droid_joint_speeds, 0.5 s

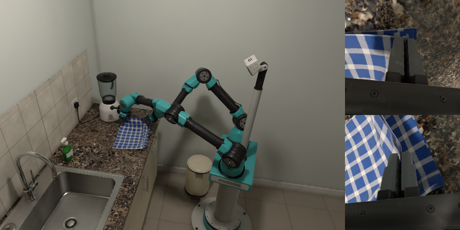R joints -21 46 109 -134 36 144, 724 46 990, 82 6 -57, -3 -99 -15, 3. L joints -14 68 37 -14 62 21, 884 81 974, 28 -18 -94, 5 -98 20, 3. Camera 13 1561 2135, 26 -80 -55, -94 -34 5

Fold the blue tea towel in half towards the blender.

[0.06, 0.06, 0.00, -0.13, 0.00, 0.10, 1.00, 0.00, 0.12, -0.08, -0.04, 0.04, 0.08, 1.00]
